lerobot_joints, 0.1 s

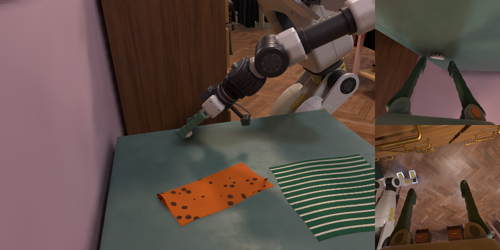R joints 21 127 -56 144 -21 -14 116, 182 -528 886, -2 0 -100, 0 -100 0, 124. L joints -22 90 26 112 -21 3 75, 556 472 917, 61 -40 -68, 55 84 0, 62. Torso joints 430. Camera 629 1288 1337, -8 -89 -45, -99 13 -8
{"right_j1.pos": 20.8, "right_j2.pos": 126.6, "right_j3.pos": -55.9, "right_j4.pos": 143.9, "right_j5.pos": -20.7, "right_j6.pos": -14.1, "right_j7.pos": 116.1, "right_grip.pos": 100, "left_j1.pos": -21.9, "left_j2.pos": 90.2, "left_j3.pos": 26.1, "left_j4.pos": 112.4, "left_j5.pos": -20.8, "left_j6.pos": 2.7, "left_j7.pos": 74.9, "left_grip.pos": 50, "t1.pos": 429.5}

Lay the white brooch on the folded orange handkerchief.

{"right_j1.pos": 20.8, "right_j2.pos": 126.6, "right_j3.pos": -56.0, "right_j4.pos": 144.0, "right_j5.pos": -20.7, "right_j6.pos": -14.1, "right_j7.pos": 116.0, "right_grip.pos": 100, "left_j1.pos": -24.5, "left_j2.pos": 93.4, "left_j3.pos": 23.8, "left_j4.pos": 111.3, "left_j5.pos": -15.1, "left_j6.pos": 2.7, "left_j7.pos": 75.8, "left_grip.pos": 50, "t1.pos": 429.5}
